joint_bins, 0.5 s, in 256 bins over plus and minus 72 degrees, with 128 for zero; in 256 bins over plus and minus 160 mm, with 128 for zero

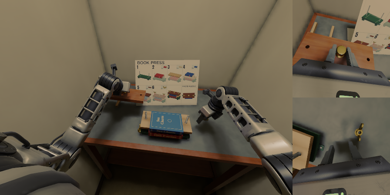R joints 60 -1 -40 38 39 -81 -29, 606 -63 59, 12 15 -98, 80 -60 0, 44. L joints 15 26 3 111 8 -83 21, 526 386 173, 68 28 -67, 33 -94 -5, 29. Torso joints 439. Base. Head 26 40. Camera 117 38 542, 69 34 -64, 44 -90 0

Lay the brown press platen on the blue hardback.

128 128 128 128 128 128 128 103 129 109 103 142 98 116 143 45 128 128 128 128 128 128
